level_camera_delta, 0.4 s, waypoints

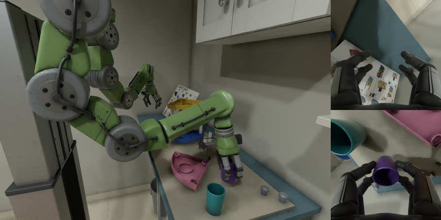R 227 381 493, 21 98 -1, 1 0 100, 40, tips 19 -28 146, 18 28 146, -18 27 146, -18 -27 146. L -91 310 1129, 11 98 17, -84 0 55, 66, tips 18 41 147, 18 -41 147, -18 -41 147, -18 41 147. Base. Camera 478, 0 29 96, 100 0 0

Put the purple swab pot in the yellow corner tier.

R469425624500483501485t500515496i500479494m500480493r500521493 L500500500t500500500i500500500m500500500r500500500 B500500500
